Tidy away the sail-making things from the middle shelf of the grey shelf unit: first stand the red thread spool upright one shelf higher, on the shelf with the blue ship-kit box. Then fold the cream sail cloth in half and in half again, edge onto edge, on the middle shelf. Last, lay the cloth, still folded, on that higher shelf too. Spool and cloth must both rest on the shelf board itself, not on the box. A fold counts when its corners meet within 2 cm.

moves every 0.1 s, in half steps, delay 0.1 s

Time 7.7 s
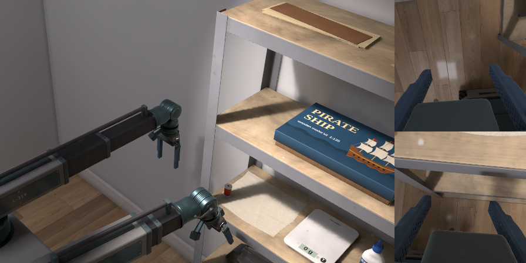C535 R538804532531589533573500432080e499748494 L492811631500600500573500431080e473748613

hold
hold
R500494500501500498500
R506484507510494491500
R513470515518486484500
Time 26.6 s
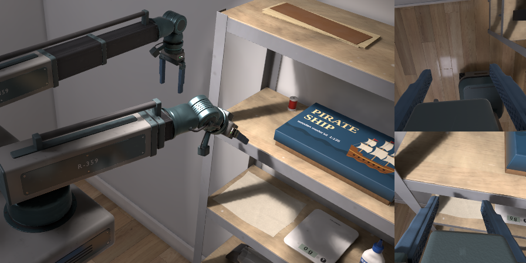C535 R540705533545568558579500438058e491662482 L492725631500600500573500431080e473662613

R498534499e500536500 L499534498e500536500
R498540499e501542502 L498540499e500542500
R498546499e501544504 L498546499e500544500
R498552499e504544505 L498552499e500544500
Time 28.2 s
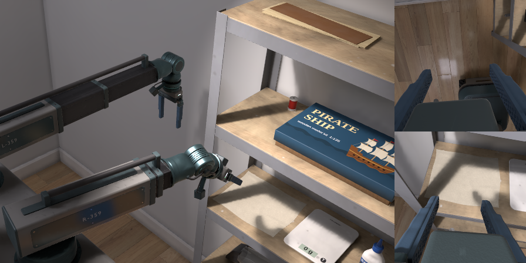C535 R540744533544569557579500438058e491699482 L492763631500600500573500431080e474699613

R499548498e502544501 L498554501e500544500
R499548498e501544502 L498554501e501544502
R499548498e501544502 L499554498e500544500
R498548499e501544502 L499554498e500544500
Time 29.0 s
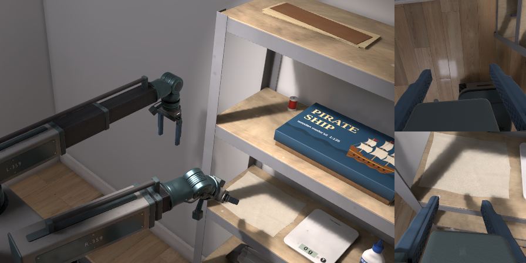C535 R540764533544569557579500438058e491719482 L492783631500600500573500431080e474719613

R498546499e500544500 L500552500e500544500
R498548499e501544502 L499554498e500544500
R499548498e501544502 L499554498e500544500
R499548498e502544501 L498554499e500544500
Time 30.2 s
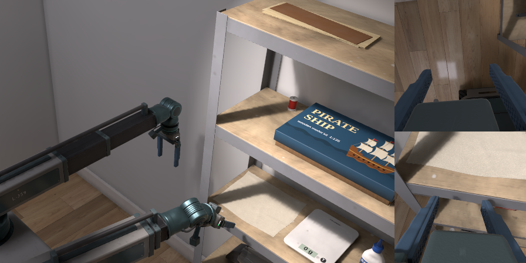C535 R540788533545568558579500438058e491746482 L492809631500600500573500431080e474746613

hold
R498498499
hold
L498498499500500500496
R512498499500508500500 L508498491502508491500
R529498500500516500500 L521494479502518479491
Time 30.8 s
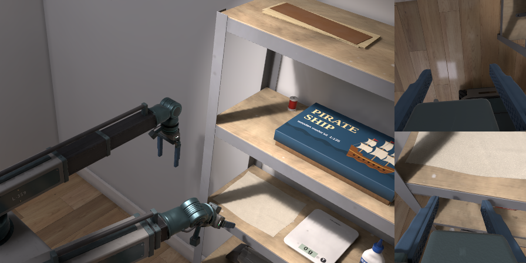C535 R540789533545568558578500438058e491746482 L492809631500600500572500431080e474746613

R540498501500522500500 L527492471502524472500
R542498500500524500497 L529488471504526472489
R542498500498524501500 L531486472507526473500
R542498500498524501500 L531482472509526472496
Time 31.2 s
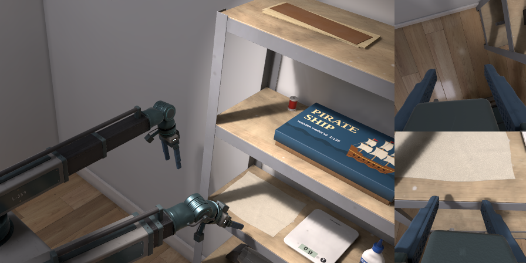C535 R549789533554568549567500426058e494746486 L498808625520598501557489419067e468746608

R542500500498524501500 L531478472510526472500
R540498501500524500500 L531476472510526472495
R542498500500524500500 L531474470510524472500
R542500500500524500497 L529470471512524471496
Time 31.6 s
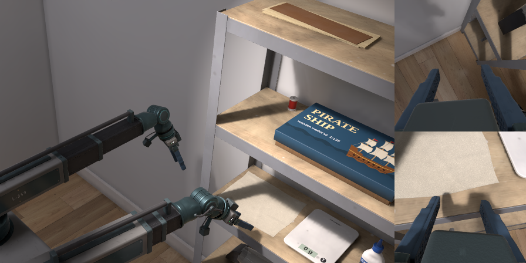C535 R558789534561569539553500415055e499746493 L505804619539592501538485409058e463746601

R542500500498524501500 L529468471515522473500
R540498501499524502497 L531464472515522473492
R540498503501524502500 L531460472515522473500
R542498500500526500497 L531460472517522472500
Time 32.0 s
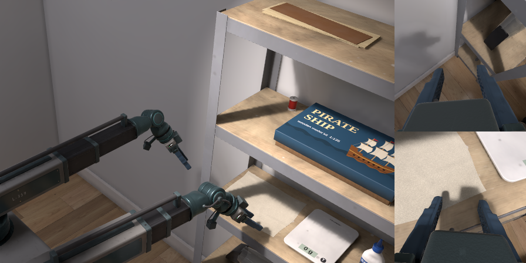C535 R567790534566570527537500407049e505746500 L512797613558582502519489402046e458746594

R542500502500530500500 L537464468516524477500
R542500508499534502500 L542468467513526481500
R539500513499536502500 L547476467509528487500
R534502517499536502500 L549488469507530494500
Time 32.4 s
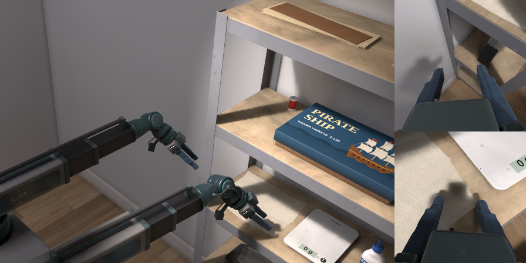C535 R577791535570571510515500401046e513746510 L520791606570571498499498400046e457746590

R530504518501538502500 L548496471504532499500
R528502519501538504500 L548500471501532502500
R527500519501538504500 L548502471499532504500
R527502519501538504500 L548502471501530504500
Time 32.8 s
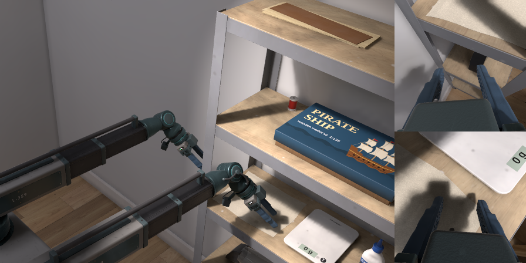C535 R583792539568573491487500401046e522746525 L531791600568571483476500403046e467746593

R527502521501538504500 L548502471501530504500
R527500521501538504500 L547502469501532504500
R528500519501538504500 L548502471501532504500
R528500519501538504500 L548502473501530504500
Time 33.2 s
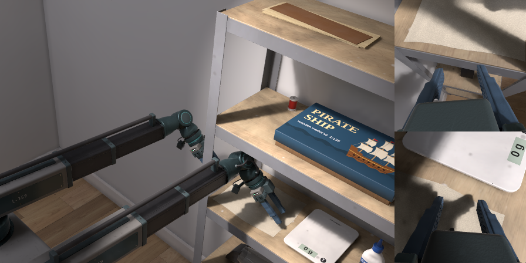C535 R590793544561575473459500409046e532746540 L542792593560574469454500411046e482746597

R528500519501538504500 L548502471503530503500
R527500521503538503500 L546502472503530503500
R519498513502526501500 L532500480502522501500
L512496492
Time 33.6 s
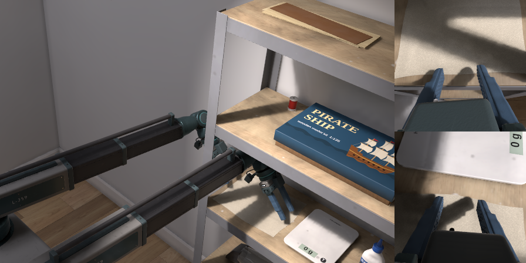C535 R596794549550576459436500423046e546746554 L552794587550576458436500424046e498746599

R498494499500502500500 L499494498500502500500
L498494499
hold
R499498498501500502500 L503500495501500502500
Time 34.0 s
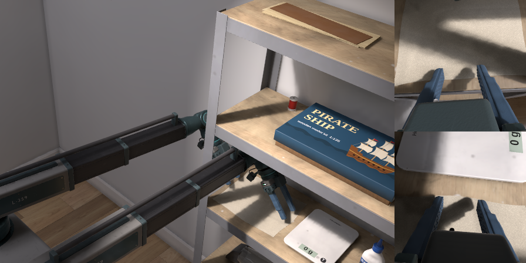C535 R596794549548577458434500425046e548746556 L553794587549576457434500425046e501746599

R501502498504500505500 L511504486504500505500
R503506497506500505500 L516508483506500507500
R503506497506500507500 L514510483509500508500
R502508499506498507500 L507510490509498508500
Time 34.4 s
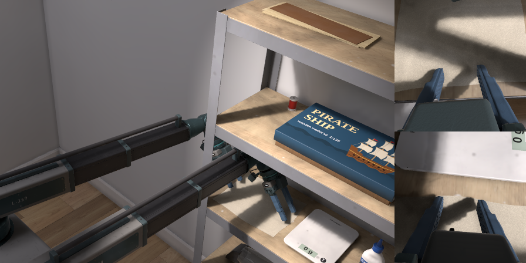C535 R597796548546579460434500425046e550746555 L555796584546579459434500425046e504746597

R500510500509498508500 L503510495507500510500
R498506501506500507500 L499506498506500507500
hold
R498496501500500500497
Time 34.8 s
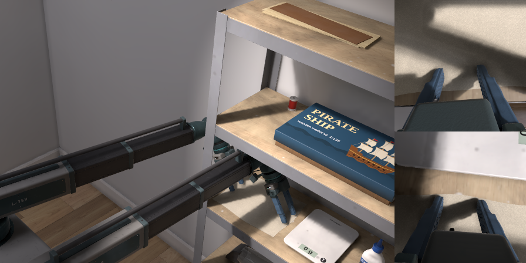C535 R597798548542583463434500425046e552746553 L556798583542583464434500425046e508746593

hold
hold
hold
R499496498
hold
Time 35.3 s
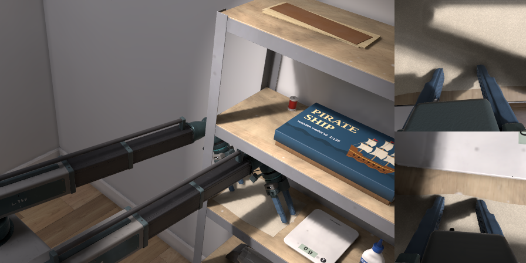C535 R597798548542583463434500425043e552746553 L556798583542583464434500425046e508746593

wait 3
R498498501502500501500
R498500501
hold
R500498500501500502500
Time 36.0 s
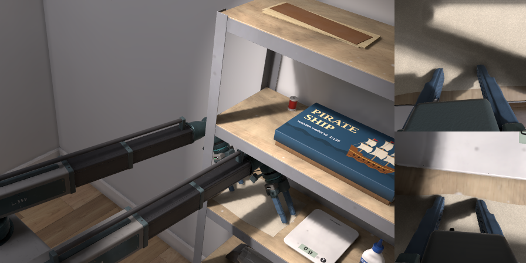C535 R597798548542583464434500425043e553746553 L556798583542583464434500425046e508746593

hold
hold
L500500500501500502500
L500502500501500504500
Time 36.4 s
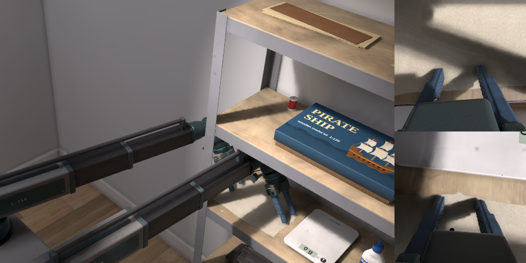C535 R597798548542583464434500425043e553746553 L556798583542583464434500425046e508746593

hold
hold
R500502500502500501500
R499502498503500503500
hold
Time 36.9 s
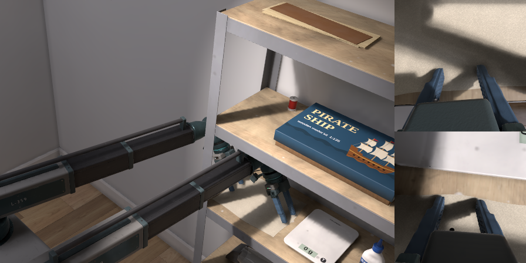C535 R597798548541584464434500425043e553746553 L556798583541584464434500425046e509746593

R500502500
hold
hold
hold
R500502500501500502497 L500500500501500502497
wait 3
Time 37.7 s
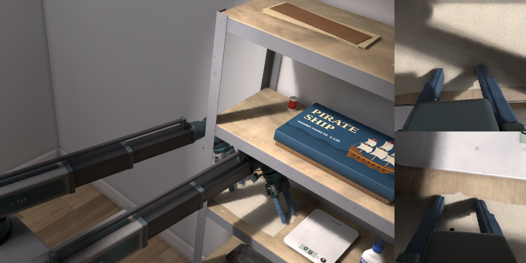C535 R597798548541584464434500425043e554746553 L556798583541584464434500425043e509746593

L500500500501500502497
R499502498500500500497
L498500499501500502497
R500502500501500502497
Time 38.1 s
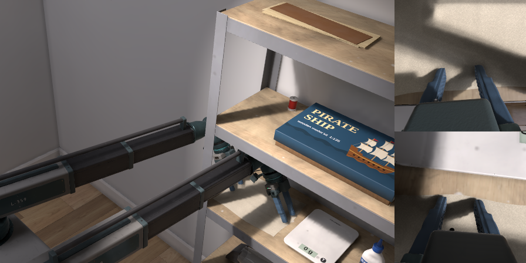C535 R597798548541584464434500425038e553746553 L556798584541584464434500425037e509746593

L500500500501500502497
R500502500502500501497 L500500500
L499500498500500500497
R499500498501500502497
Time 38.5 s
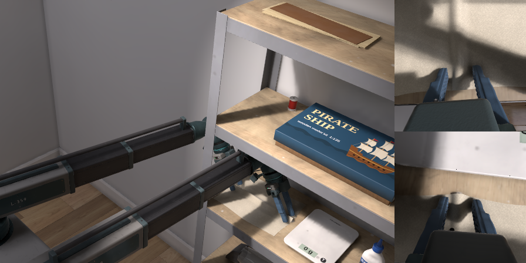C535 R597798548541584465434500425032e553746553 L556798584541584464434500424031e509746593

L500502500501502502497
R500502500501500502497
L500500500500500500497
R500502500502500499497
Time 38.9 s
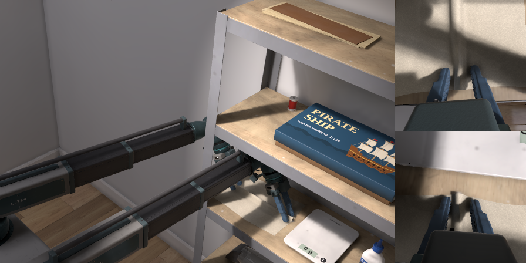C535 R597798548541584464434500425027e553746553 L556798583541584464434500425026e509746593

L499502498501500502497
R499500498501500502497
L500500500500500500497
R500502500501502502497
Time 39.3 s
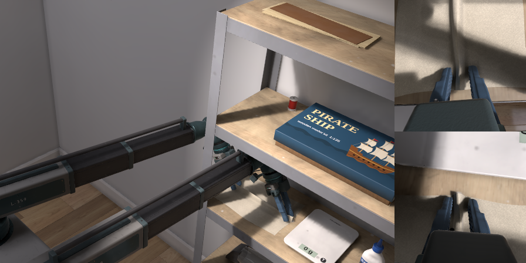C535 R597798548541584464434500424021e553746553 L556798583541584464434500425020e509746593

L500500500501500502497
R500500500502500499497
L499500498501500502497
R500502500501500502497
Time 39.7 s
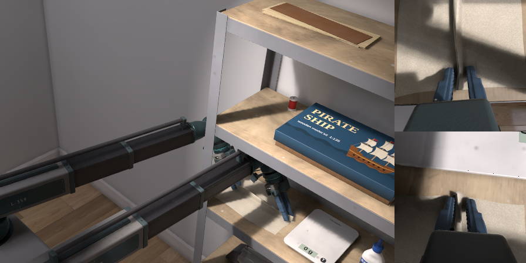C535 R597798548541584464434501425016e553746553 L556798584541584464434500425014e509746593

L499500498500500500497
R500502500501500502497
L500502500501502502497
R500500500502500499497
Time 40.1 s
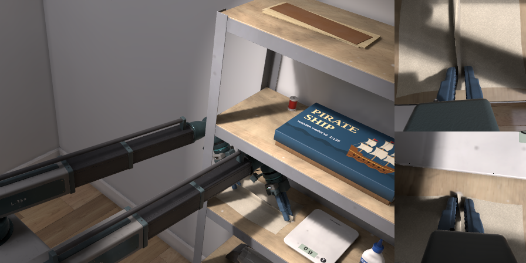C535 R597798548541584464434500425011e553746553 L556798583541584464434500425007e509746593

L500500500500500500497
R502502499501500502497
R500502500501500502500
hold
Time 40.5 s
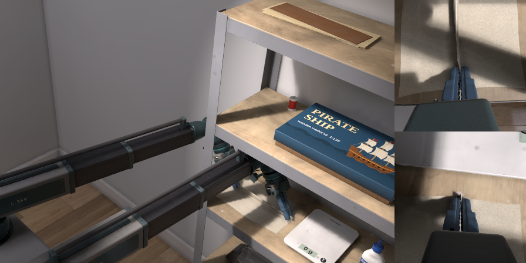C535 R597798548541584464434500425002e553746553 L556798584541584464434500425002e509746593

R499500498500500500500
R500492500498500494500 L500492500498500494500
R500484500500500485508 L500484500497500488500
R500480500508500477500 L500480500499500484500
R498478501517500474500 L500480500506502484500
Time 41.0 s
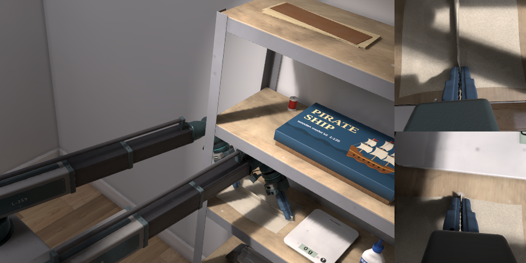C535 R597798549545582464434503425002e551746553 L556798584544582463434501425002e507746593

R499482502524500474500 L501482502508502483500
R501482504528500475500 L501482504508500483500
R502480506529500477500 L501480504509500481500
R504474507529498477500 L504474505512502478500
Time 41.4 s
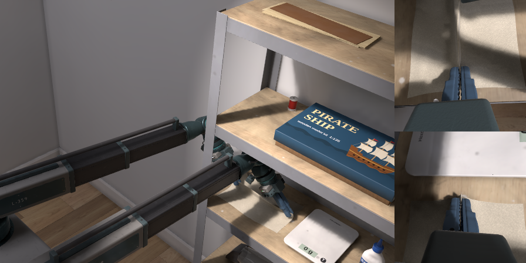C535 R598795549559577476436527428002e542746546 L557795584554577466434513426002e501746592

R507470508528498475500 L507470508515502475500
R507466510526500476500 L508466512517502472500
R510464512527500478500 L510464514517504472500
R510462514527498478500 L510462514519504472500
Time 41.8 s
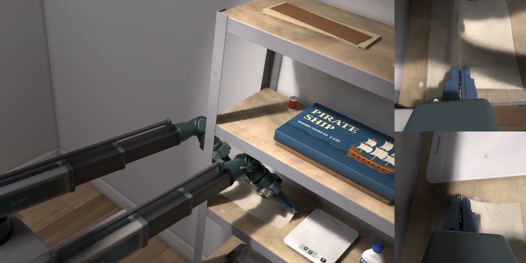C535 R599789551572569492443552436002e536746538 L558789586567569472437532429002e495746589

R513460515525498478500 L513460515521502473500
R516458518523500481500 L514460519523502472500
R519460522522500481500 L517460522526502474500
R521458523522500481500 L519458523526500474500
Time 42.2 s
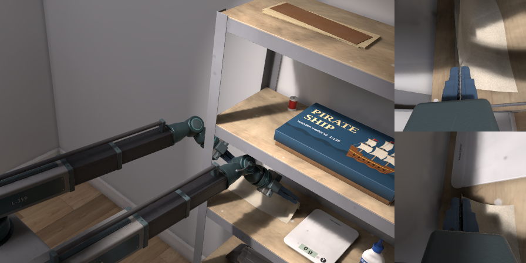C535 R602782555582557504453571447002e532746534 L562782590579557480445555437002e491746588

R525458528520500482500 L526458530526500476500
R529460533518500484500 L527460534525500478500
R519474523512498490500 L517474524517498487500
hold
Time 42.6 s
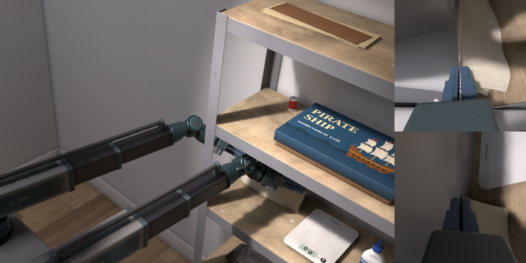C535 R608775561589545511463583458002e534746536 L567775596589545489456574450002e490746589

hold
R498494499
hold
hold
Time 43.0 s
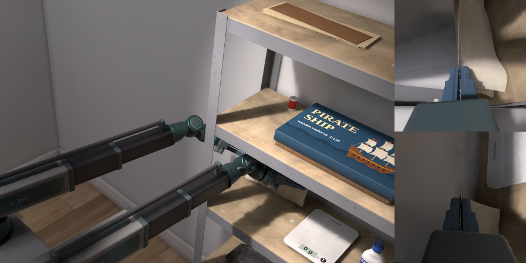C535 R609774562589543513465585460002e534746536 L568774597590544491458577452002e491746588

hold
hold
hold
hold
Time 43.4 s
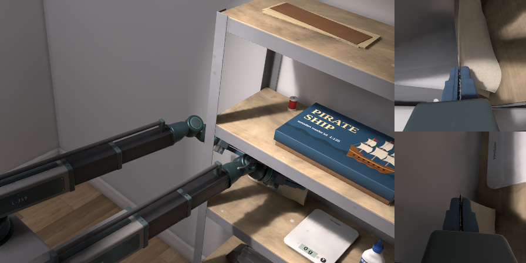C535 R609774562589543513465584460002e534746536 L568774597590544491458577451002e491746588

hold
hold
hold
hold
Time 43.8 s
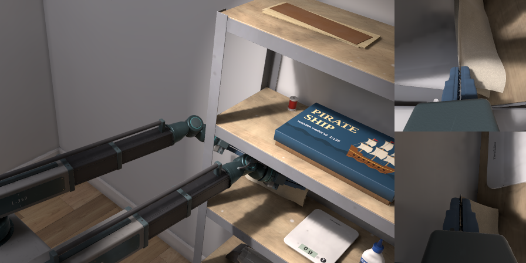C535 R609774562589543513465584460002e534746536 L568774597590544491458577451002e491746588

hold
hold
hold
hold
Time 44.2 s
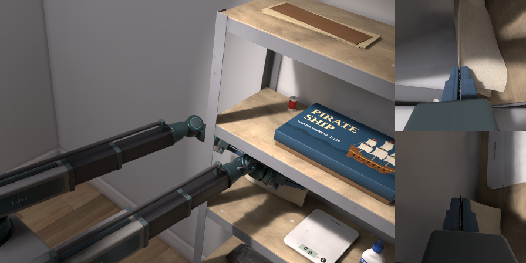C535 R609774562589543513465584460002e534746536 L568774597590544491458577451002e491746588

hold
hold
hold
hold
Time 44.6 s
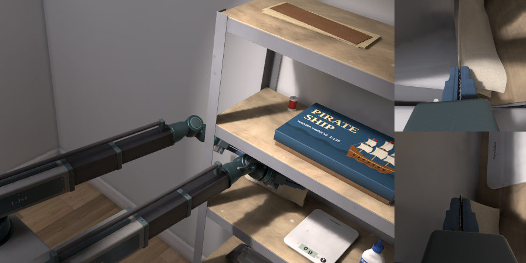C535 R609774562589543513465584460002e534746536 L568774597590544491458577451002e491746588

hold
hold
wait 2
R491508490492500507500 L491510490488502508500
R484522480485502513500 L484522480476502517500
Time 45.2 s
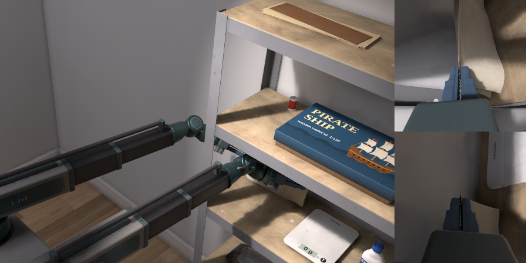C535 R609774562589543513465584460002e534746536 L568774597590544491458577451002e491746588

R479522477485502513500 L479522477472504519500
R479518477489500512500 L479516477470506517500
R476516474489500512500 L478516475470504519500
R477516471488500510500 L478518473471504521500
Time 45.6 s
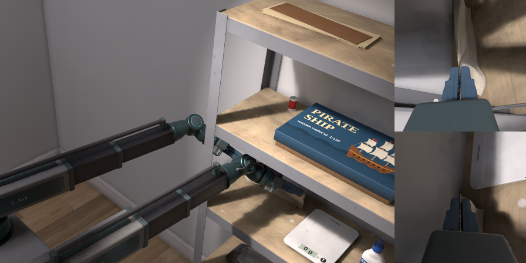C535 R605779558585552508458577452002e533746535 L564779593583552479448560439002e491746591

R474518470487500512500 L474518470473502522500
R475522472485500513500 L473522472474500524500
R474522470483500513500 L473522471476498526500
R474524470482502516500 L473524471479498527500
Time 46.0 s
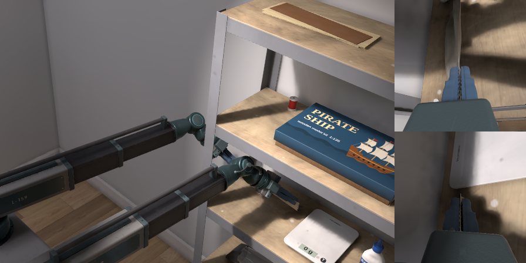C535 R600783552580559503452568444002e531746532 L559783587573560467439536430002e492746593

R473524471480502516500 L472524469481498528500
R473526471478500519500 L474526468482498530500
R472526469477500521500 L474526468486500531500
R475524472477500521500 L475524472491500528500
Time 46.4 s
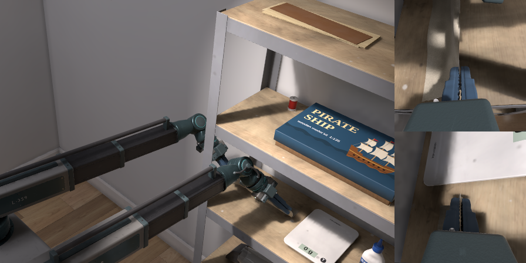C535 R594789546572569493444552436002e530746532 L553789580560569459435512425002e495746592

R485512484486500515500 L485512484497500518500
R494502493 L494502493
hold
L498496501
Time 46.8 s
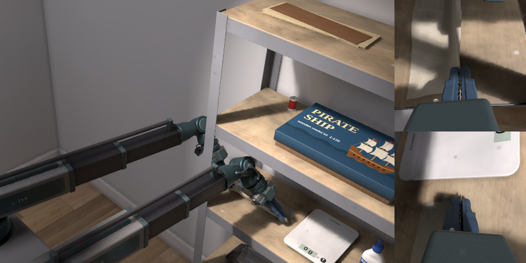C535 R591793542565575485440539431002e532746533 L550793577550575456434500425002e497746590

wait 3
R498496499498500501500
R498496499498500501528 L498496499500500500528
hold
hold
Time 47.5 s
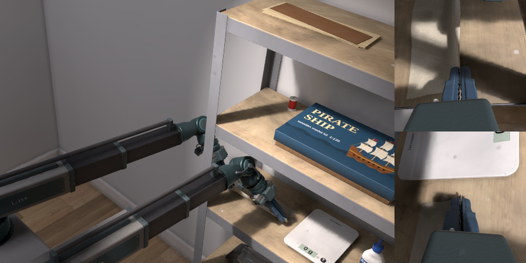C535 R591793542565575485439538430002e532746533 L550793577550575456434500425002e497746590

hold
hold
hold
hold
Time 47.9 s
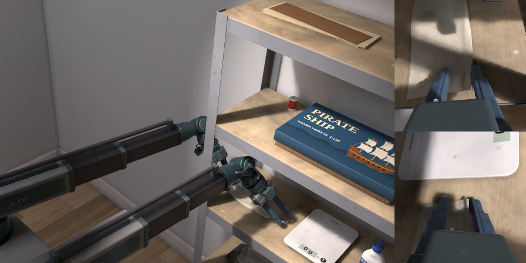C535 R591793542565575485439538430030e532746534 L550793577550575456434500425030e497746590

hold
R498490499493496498500 L496492501499500498500
R495484497482486497500 L493486504496500495500
R490480495472480498500 L490482507494500493500
R490478495468480497500 L488480510494500493500
R493476496468480497500 L488480510493500492500
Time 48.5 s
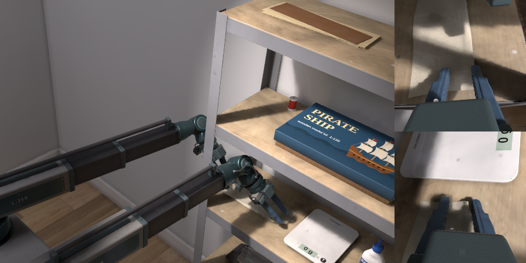C535 R590791541567572482446530421030e530746535 L549792578552572454434500425030e495746592

R492476494466480499500 L488480508493500492500
R490478495468480499500 L488480508494500493500
R487478498470478498500 L486480510494500493500
R479480500477472499500 L484484515496498493500
